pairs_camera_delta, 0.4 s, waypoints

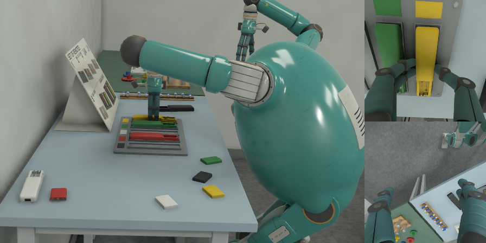R 266 -272 2007, -6 95 29, -42 24 -87, 126, tips 0 -75 146, 12 74 147, -12 74 147. L -107 -23 1790, -5 96 28, -6 -29 96, 34, tips 0 26 146, 12 -25 147, -12 -25 147. Base. Camera 537, 6 -96 -29

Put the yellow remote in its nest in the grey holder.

R: position x=+0 y=+0 z=+0 | L: position x=+0 y=-1 z=+0 rotation rx=+0.2 ry=-0.8 rz=+0.5 grip=+13 thumb thumb_x=+0 thumb_y=+8 thumb_z=+0 index index_x=+0 index_y=-7 index_z=+0 middle middle_x=+0 middle_y=-7 middle_z=+0 | base forward=+0 left=+0 turn_left=+0.0
